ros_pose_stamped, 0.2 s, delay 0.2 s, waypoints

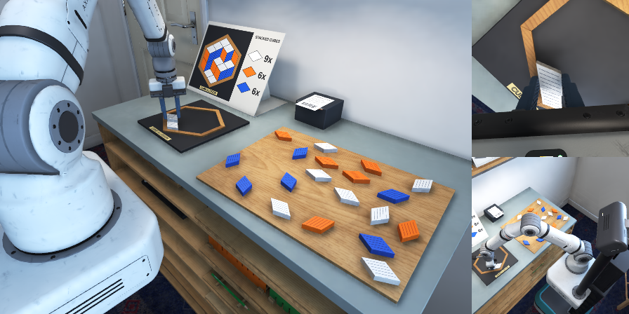R 486 404 44, 0 0 -100, 86 -51 0, 33. Base. Camera 36 -431 466, 55 63 -54, 74 -67 -2
pose: {position: {x: 0.4856, y: 0.4036, z: 0.0441}, orientation: {x: -0.869, y: -0.495, z: 0.002, w: 0.000}}
gripper: {position: 0.0333}
base: {forward: 0.0000, left: 0.0000, turn_left: 0.000}

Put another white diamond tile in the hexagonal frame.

pose: {position: {x: 0.4841, y: 0.4035, z: 0.0341}, orientation: {x: -0.869, y: -0.495, z: 0.002, w: 0.000}}
gripper: {position: 0.0305}
